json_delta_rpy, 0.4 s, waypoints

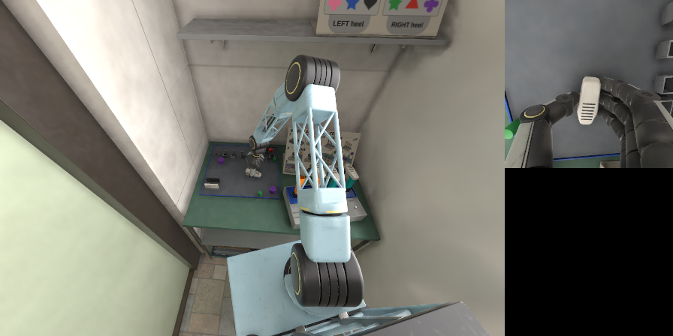R 719 29 44, 10 12 -99, 93 -36 5, 30, tips 0 -27 175, 30 26 178, 0 26 178, -30 26 178. Base. Camera 15 186 952, 62 -14 -77, -22 -98 0

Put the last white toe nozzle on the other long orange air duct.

{"arm": {"position": {"x": -4.1, "y": -3.1, "z": 32.8}, "rotation": {"roll": -0.1, "pitch": -0.4, "yaw": 1.5}, "grip": 0.10, "thumb": {"thumb_x": 0.0, "thumb_y": 14.0, "thumb_z": -4.0}, "index": {"index_x": 0.0, "index_y": -8.0, "index_z": -2.0}, "middle": {"middle_x": 0.0, "middle_y": -9.0, "middle_z": -2.0}, "ring": {"ring_x": 0.0, "ring_y": -9.1, "ring_z": -2.1}}, "base": {"forward": -0.1, "left": -0.1, "turn_left": 0.0}}
